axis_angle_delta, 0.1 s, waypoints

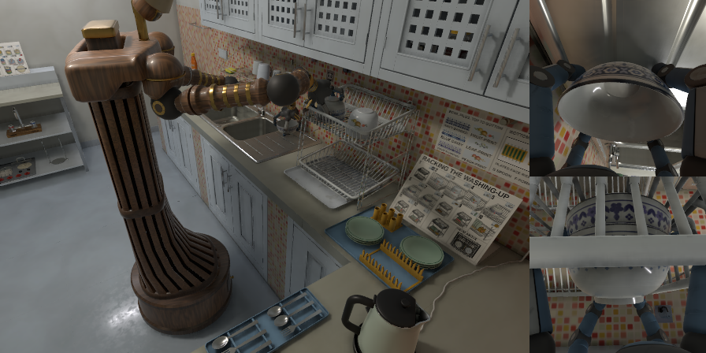R 885 -76 414, 78 22 -59, 23 78 58, 123, tips 0 -100 177, 100 6 178, 0 42 179, -39 5 179. L 866 495 45, 0 36 -93, -50 -81 -31, 135, tips 0 79 179, 76 0 179, 0 -75 179, -76 0 179. Base. Camera 78 -1462 980, 25 80 -54, 95 -31 0

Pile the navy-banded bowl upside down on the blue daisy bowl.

right position: 0.1 0.0 0.0; rotation: 0.89 -0.33 -0.31 0.1; gripper: 10.8; thumb: 0.1 3.3 0.3; index: -3.4 0.2 0.2; middle: 0.4 -3.4 -1.7; ring: 2.7 -0.6 -1.2
left position: 0.0 0.0 0.2; gripper: 11.6; thumb: 0.0 -1.7 -0.1; index: -2.7 0.0 -0.3; middle: 0.0 2.5 -0.3; ring: 2.6 0.0 -0.3
base: 0.0 0.0 0.0
